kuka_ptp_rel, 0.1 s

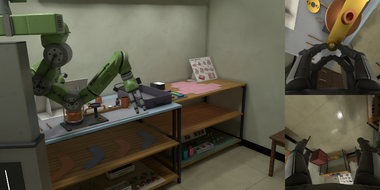R joints 87 -35 80 91 113 157 21, 105 -569 1068, 3 -34 -94, 100 8 0, 126, tips 18 -74 147, 18 74 147, -18 74 147, -18 -74 147. L joints -26 11 80 17 129 136 -145, 535 -21 1020, 1 0 -100, -49 -87 0, 21, tips 18 17 147, 18 -19 146, -18 -5 146, -18 6 146. Torso joints 756. Base. Camera -1118 -595 1454, 96 1 -26, 0 -100 -4

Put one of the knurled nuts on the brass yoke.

L: PTP_REL {A1 0.06, A2 0.11, A3 -0.09, A4 -0.04, A5 0.03, A6 -0.04, A7 -0.03}
L: GRIP(18.6)
L: SET_thumb({thumb_x 0.5, thumb_y 10.9, thumb_z 3.7})
L: SET_index({index_x 0.0, index_y -17.7, index_z 6.3})
L: SET_middle({middle_x 0.0, middle_y -14.6, middle_z 7.7})
L: SET_ring({ring_x 0.0, ring_y 14.7, ring_z 7.9})
